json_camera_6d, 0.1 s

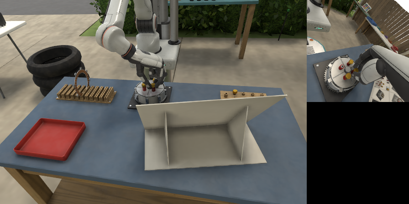R -4 -84 936, 13 79 60, 93 -32 21, 11, tips 23 51 176, 34 84 177, 9 82 177, -15 61 80, -31 59 73. Base. Camera 636, -7 -77 -64
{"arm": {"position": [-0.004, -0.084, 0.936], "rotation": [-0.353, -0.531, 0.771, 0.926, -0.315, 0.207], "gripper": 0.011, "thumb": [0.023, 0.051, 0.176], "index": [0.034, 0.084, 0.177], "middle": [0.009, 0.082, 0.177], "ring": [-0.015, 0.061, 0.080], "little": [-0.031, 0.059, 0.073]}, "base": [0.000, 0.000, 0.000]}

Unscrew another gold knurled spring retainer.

{"arm": {"position": [-0.004, -0.084, 0.937], "rotation": [-0.355, -0.536, 0.766, 0.926, -0.316, 0.207], "gripper": 0.000, "thumb": [0.022, 0.061, 0.172], "index": [0.033, 0.080, 0.176], "middle": [0.009, 0.079, 0.175], "ring": [-0.015, 0.061, 0.079], "little": [-0.030, 0.059, 0.073]}, "base": [0.000, 0.000, 0.000]}
